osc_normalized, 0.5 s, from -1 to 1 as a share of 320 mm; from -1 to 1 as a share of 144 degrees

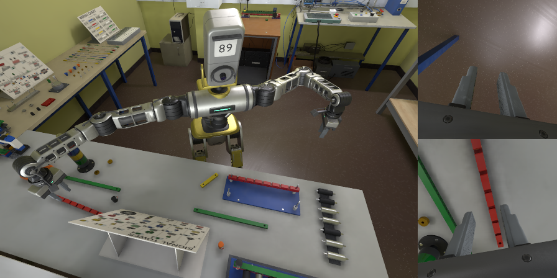R 290 -734 913, 0 0 -100, 87 -49 0, 36. L 200 499 927, 0 0 -100, -90 43 0, 29. Base. Camera 779 -160 1665, -66 9 -74, 18 98 -4

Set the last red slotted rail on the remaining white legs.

[0.000, 0.001, -0.132, 0.000, 0.000, 0.000, 0.35, 0.000, 0.000, 0.000, 0.000, 0.000, 0.000, 0.48, 0.000, 0.000, 0.000]
